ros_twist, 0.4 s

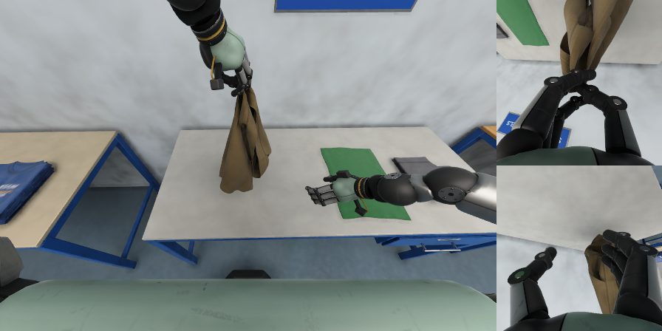R 440 -262 1057, 49 39 -78, -65 76 -3, 72, tips 0 -46 145, 23 44 147, 0 44 147, -23 44 147. L 568 21 1364, 42 -29 -86, 24 95 -20, 0, tips 0 3 140, 23 14 139, 0 -10 150, -23 14 139. Base. Head 0 52. Camera 130 -2 1580, 61 0 -79, 0 -100 0

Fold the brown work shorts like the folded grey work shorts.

right_twist: {linear: {x: 0.012, y: 0.025, z: 0.027}, angular: {x: 0.24, y: -0.28, z: -0.02}}
right_gripper: {position: 0.072}
right_thumb: {thumb_x: 0.000, thumb_y: 0.000, thumb_z: 0.000}
right_index: {index_x: 0.000, index_y: 0.000, index_z: 0.000}
right_middle: {middle_x: 0.000, middle_y: 0.000, middle_z: 0.000}
right_ring: {ring_x: 0.000, ring_y: 0.000, ring_z: 0.000}
left_twist: {linear: {x: 0.026, y: -0.009, z: 0.009}, angular: {x: -0.05, y: 0.11, z: 0.46}}
left_gripper: {position: 0.000}
left_thumb: {thumb_x: 0.000, thumb_y: 0.000, thumb_z: 0.000}
left_index: {index_x: 0.000, index_y: 0.000, index_z: 0.000}
left_middle: {middle_x: 0.000, middle_y: 0.000, middle_z: 0.000}
left_ring: {ring_x: 0.000, ring_y: 0.000, ring_z: 0.000}
cmd_vel: {linear: {x: 0.000, y: 0.000}, angular: {z: 0.000}}
head: {pan: 0.00, tilt: 0.00}
